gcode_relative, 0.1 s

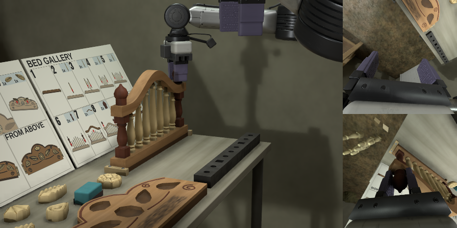R 419 -712 184, 0 0 -100, -18 98 0, 31. L 442 -77 364, 0 0 -100, 0 -100 0, 94. Base. Camera 729 793 419, -18 -96 -22, -98 19 -1

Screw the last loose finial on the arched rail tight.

T1 G91 G1 X0.0 Y0.0 Z0.0 A0.0 B0.0 C0.0 S42.5
